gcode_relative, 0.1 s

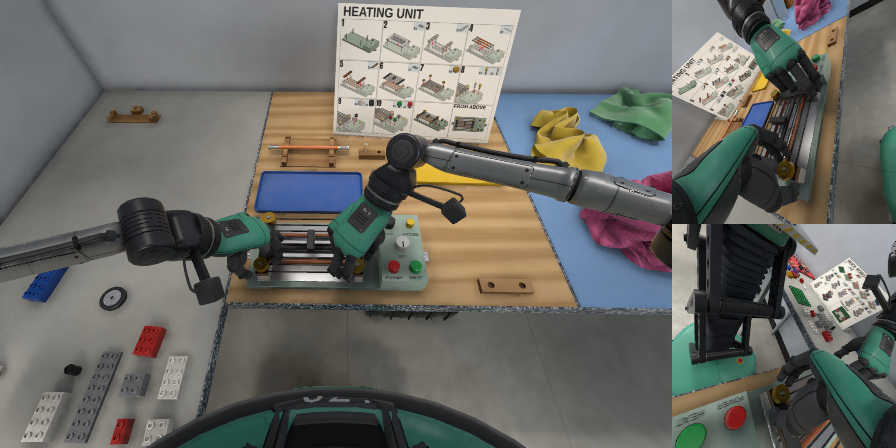R 354 -40 864, 0 -1 -100, -66 75 -1, 37, tips 15 20 124, 24 72 126, 6 73 125, -10 40 65, -22 39 58. L 354 137 864, 0 1 -100, -66 75 1, 37, tips 15 -20 124, 24 -73 125, 6 -72 125, -10 -40 64, -22 -39 59. Base. Head 0 52. Camera 98 0 1362, 57 0 -82, 0 -100 0

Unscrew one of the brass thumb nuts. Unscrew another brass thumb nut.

T1 G91 G1 X-0.2 Y-0.7 Z0.5 A-0.1 B0.3 C-8.4 S36.7
T2 G91 G1 X0.0 Y0.0 Z0.0 A-0.3 B-0.1 C-8.4 S37.5
